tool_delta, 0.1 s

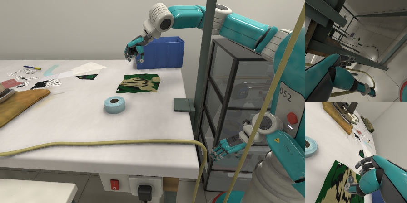R -70 169 535, -11 99 -7, -94 -8 34, 12, tips 11 15 72, 11 46 73, 4 29 49, -6 27 44, -14 26 39. L 221 427 347, 0 100 0, 100 0 -8, 63, tips 10 8 81, 14 -69 82, 3 -70 83, -8 -70 80, -19 -69 68. Camera 1058, -2 52 85, 100 3 0

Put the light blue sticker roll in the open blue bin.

R542501519504502485501t500499500m500500500r500500500l501500499 L500500500
